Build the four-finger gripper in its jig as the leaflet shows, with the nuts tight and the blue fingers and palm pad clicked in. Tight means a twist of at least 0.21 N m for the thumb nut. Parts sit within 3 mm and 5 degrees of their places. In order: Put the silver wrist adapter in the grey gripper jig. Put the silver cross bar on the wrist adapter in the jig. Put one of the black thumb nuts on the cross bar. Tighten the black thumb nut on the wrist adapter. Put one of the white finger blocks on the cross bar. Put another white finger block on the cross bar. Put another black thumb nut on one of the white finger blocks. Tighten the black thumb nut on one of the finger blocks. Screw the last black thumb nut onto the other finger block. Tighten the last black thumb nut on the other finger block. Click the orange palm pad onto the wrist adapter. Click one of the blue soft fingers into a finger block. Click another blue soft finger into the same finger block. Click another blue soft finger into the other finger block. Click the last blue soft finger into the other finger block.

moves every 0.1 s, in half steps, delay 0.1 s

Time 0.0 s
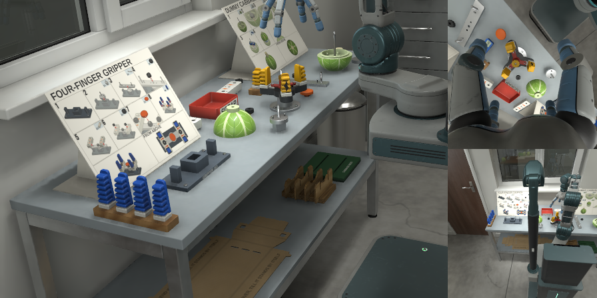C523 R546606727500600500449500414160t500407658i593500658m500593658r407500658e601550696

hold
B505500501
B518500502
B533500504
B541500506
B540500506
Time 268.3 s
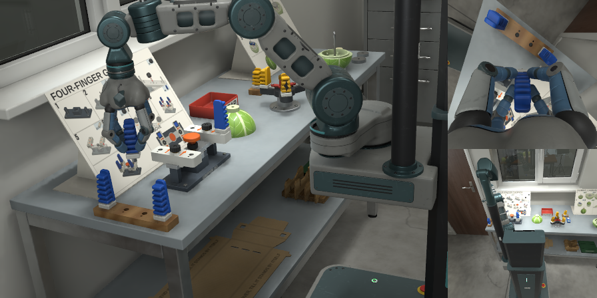C523 R440632586500600500419500559032t500474656i526500656m500525656r475500656e512565588

R539486580500406500500
R539490580500406500500
R539494580501406498500e524486521
R539496577501406498500e521490518
R539498577501406498500
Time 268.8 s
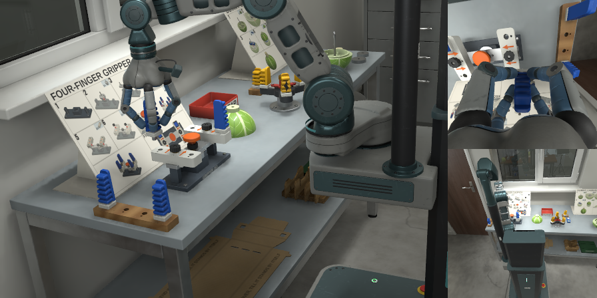C523 R450629608500600499403500477032t500474656i526500656m500525656r475500656e521558596

R538500581501408498500
R539502580503408497500
R539506577503406497500
R538508575501408498500
R536512571501414498500
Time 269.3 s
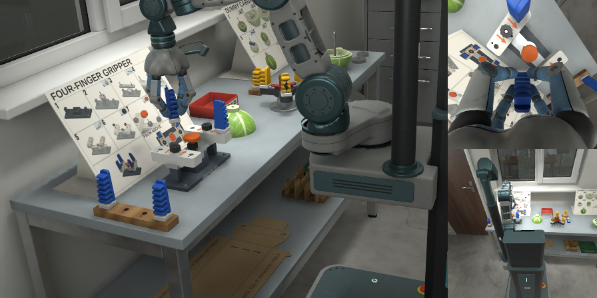C523 R461630629501600500455500411032t500474656i526500656m500525656r475500656e526554602

R534514564501422498500
R528518553501434498500
R521520543501448498500
R513520527502468501500
R507518514502484501500
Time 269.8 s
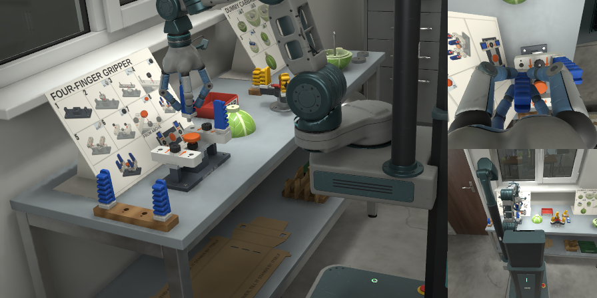C523 R469634645502600501519500402032t500474656i526500656m500525656r475500656e528553608

R505512504
hold
hold
hold
R498504499499498502500
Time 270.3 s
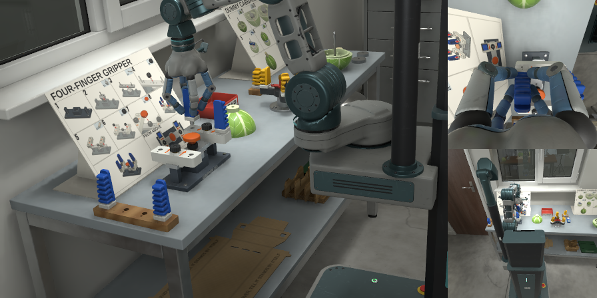C523 R470637647501600501526501403033t500474656i526500657m500525656r474500656e528553608

R498510499
R502514501499500502500
R500514503e496508499
R500516500t500526486i459499472m501461473r540499473
R500518500i459499472m501461473r540499473
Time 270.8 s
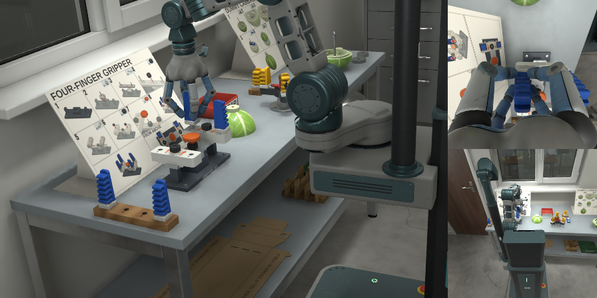C523 R470639647500600500527500404033t500474656i526500657m500526656r474500656e528554609

R499520502i459499472m501461473r540499473
R500516500i459499471m501461473r540499473
R501516498i459499472m501461474r540499474
R500520500i459499472m501461474r540499474
R500520500t500527485m500461473r540500473
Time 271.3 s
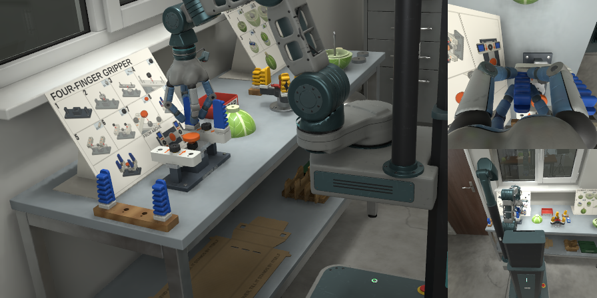C523 R470643647500600501527501404033t500474656i526500656m500525656r474500656e527554609

R501516498
R501504498
R501492498500498500500
R500492500500498500500
hold
R500494500
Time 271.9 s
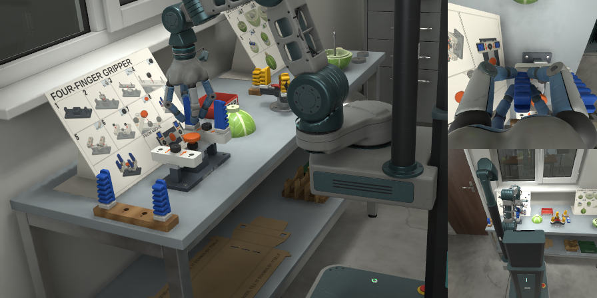C523 R470642646501600500528500404033t500474656i526500656m500525656r474500656e527554609

hold
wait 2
R499498502t500514494i477500489m500478489r522500489
R499502502t500499500i500500501m500499500r501500500
Rt500498500i502500500m500502500r498500500
Rt500496500i504500500m500504500r496500500
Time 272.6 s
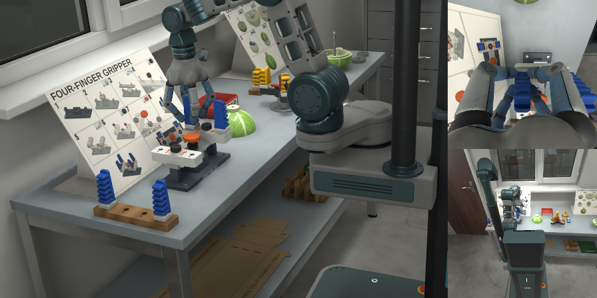C523 R469642646500600501528500404035t500473656i527500657m500526657r473500657e527554609

Ri503500499m500503499
hold
R501498498t500498500i503500500m500503500r497500500
R501482498i503500500m500503501r497500500
R500464500t500498501m500503501r497500500
R502444501t500498501i502500501
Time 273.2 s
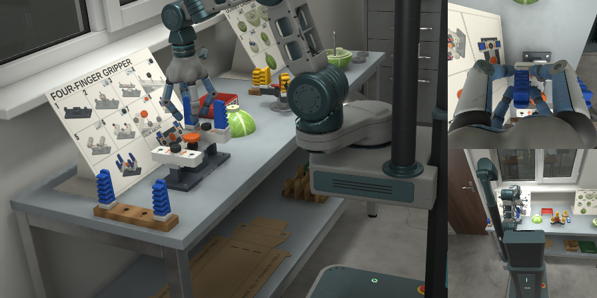C523 R470641646500600500528500404045t500468656i532500657m500532656r468500657e527554609

R500430500m500502501
R500420500
R500420500t500498500i502500500m500503500r497500500
R500434497
R498448487t500498500m500502500
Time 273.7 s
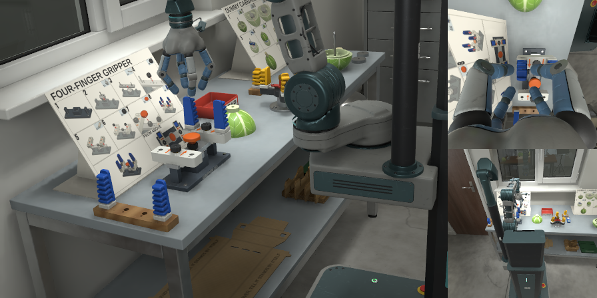C523 R470620646500600501528501404051t500465657i535500658m500535657r465500657e531552607

R494466468
R489482443
R486496419
R482506405
R482514396
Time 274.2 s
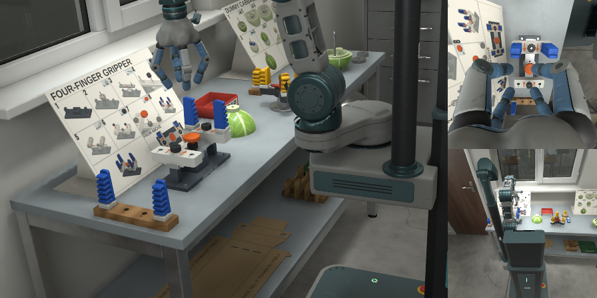C523 R467614632500600501527500404054t500463657i536500658m500536657r464500657e533551603

R483518395e506504460
R483522395e502506462
R480524395499500502500e499506467
R480528395e495506469
R482530396e491508468
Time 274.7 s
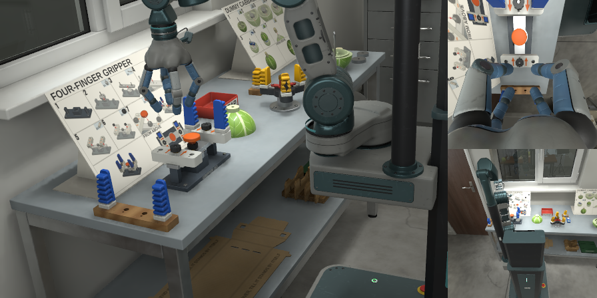C523 R462620604500600501527500404054t500463657i536500658m500536657r463500657e534552593

R482532396
R482532399
R482536399
R484538400
R486538410
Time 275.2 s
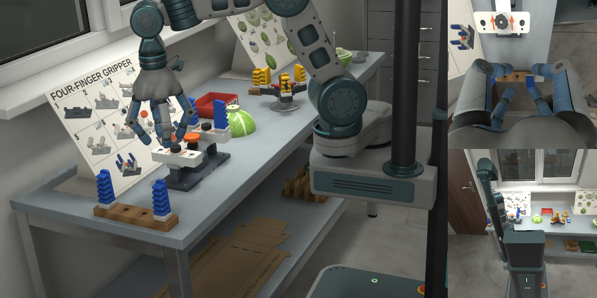C523 R458629576500600501527501404054t500463657i536500658m500536657r463500657e529555584

R486536422
R489536440
R491532455
R495526472
R498520485
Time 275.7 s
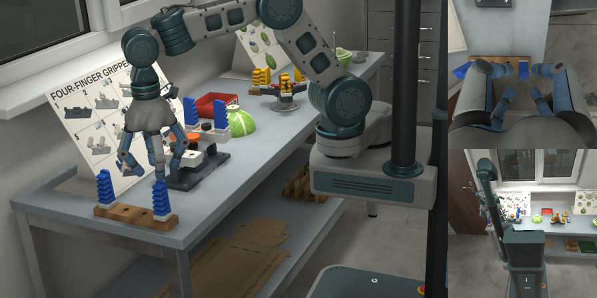C523 R455638559500600501527501404054t500463657i536500658m500536657r463500657e524560577

R500512494499500502500
hold
hold
hold
R500514500e500508494
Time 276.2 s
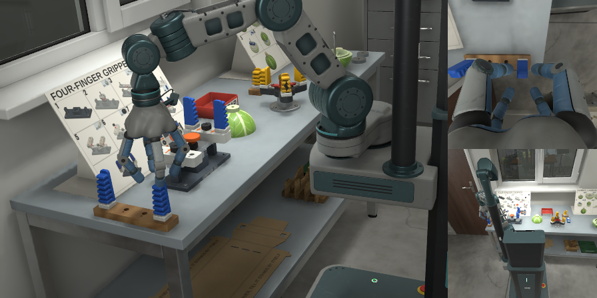C523 R455641558500600500527500404054t500463657i536500658m500536657r463500657e523560576

R500530500500502500500e497510492
R502546501
R500554503
R499558502
R500554500
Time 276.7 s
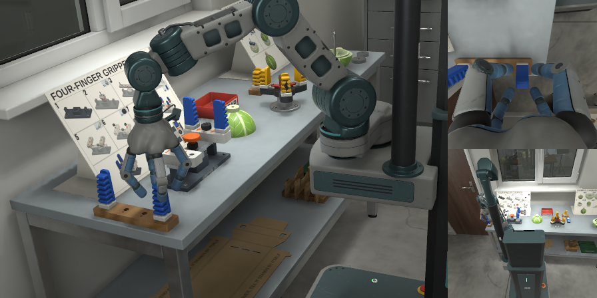C523 R455650558500600500526500404054t500463657i536500658m500536657r463500657e521563575

R502542501
R500528500
R500514500
hold
hold
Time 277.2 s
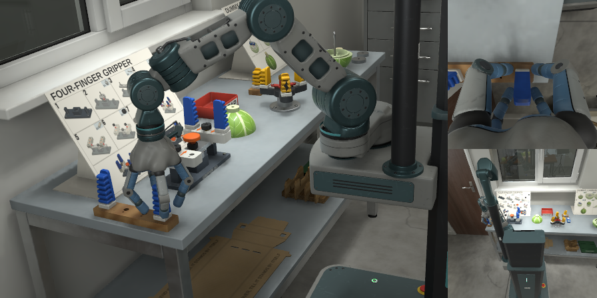C523 R455660558500600500526500404054t500463657i536500658m500536657r463500657e519565574

Rt500505500i495500500m500495500r504500501
hold
Rt500505500i495500500m500495500r504500500
Rt500505500i495500500m500495500r506500500
Rt500505500i495500500m500495500r506500500
Rt500505500i495500500m500495500r505500500
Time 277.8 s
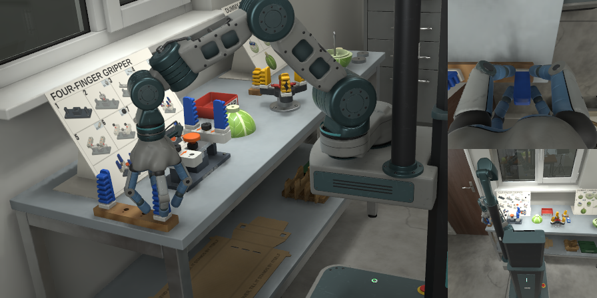C523 R455659558500600500526500404042t500470657i530500658m500531657r468500658e519565574

Rt500501500i495500500m500495500r505500500
Rt500506497i491500496m500491496r509500496
Rt500517492i474500487m500474487r526500487
Rt500527485i461500474m500461474r539500474
Rt500528484i458500471m500458471r542500471
hold
